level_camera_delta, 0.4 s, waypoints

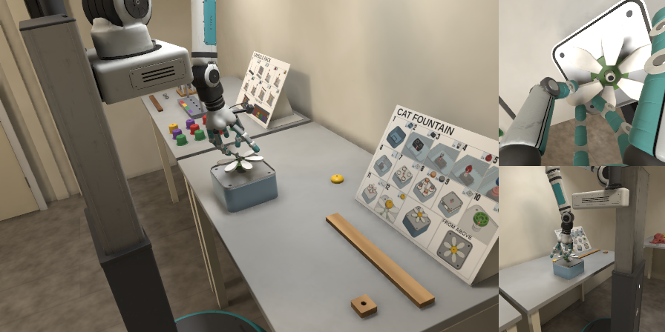R -135 527 1195, 14 98 13, -86 19 -48, 30, tips 0 -22 149, 112 -36 130, 14 19 149, -15 17 148, -86 -28 147. Base. Camera 686, -6 45 89, 99 14 0

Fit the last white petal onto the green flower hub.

R501500499500500500485t500503499i500500500m500498499r503495498l500500499 B500500500
